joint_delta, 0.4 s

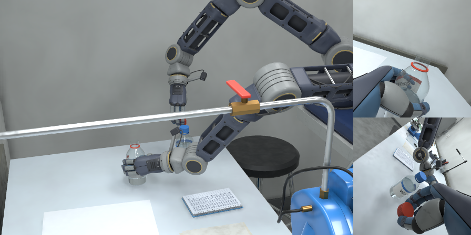R joints 21 48 -2 92 50 55 -128, 710 -236 121, -1 0 -100, 34 94 0, 22, tips 12 21 104, 18 57 106, 3 55 105, -11 49 102. L joints 8 80 31 77 148 38 -116, 896 -98 66, 32 -89 -34, -94 -34 -1, 41, tips 13 -13 104, 18 -65 105, 4 -67 105, -10 -70 102. Torso joints 581. Camera 1086 1294 787, -21 -90 -38, -97 24 -2

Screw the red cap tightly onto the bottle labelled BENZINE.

R430532493341472561637485t502515496i500489497m500496498r500501500 L501499500501500500500485t500485498i500508500m500506499r500503500
